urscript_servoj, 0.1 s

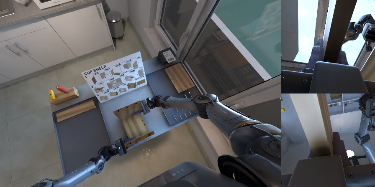R joints 30 24 -93 48 8 66 -144, 372 -26 124, 1 100 0, -100 1 0, 20. L joints 24 34 -112 71 28 51 -146, 195 21 122, -1 -100 -1, 100 -1 0, 20. Torso joints 658. Base. Camera 209 -21 963, 30 -13 -94, -40 -92 0
servoj([0.5275, 0.4120, -1.6253, 0.8333, 0.1353, 1.1457, -2.5148]) # right
rq_move(200) # right
servoj([0.4275, 0.5910, -1.9494, 1.2463, 0.4907, 0.8852, -2.5420]) # left
rq_move(200) # left
set_torso([0.658])
set_base([0.000, 0.000, 0.0000])

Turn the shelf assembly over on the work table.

servoj([0.5328, 0.4235, -1.6258, 0.8553, 0.1342, 1.1382, -2.5092]) # right
rq_move(254) # right
servoj([0.4363, 0.5985, -1.9545, 1.2627, 0.4870, 0.8790, -2.5419]) # left
rq_move(254) # left
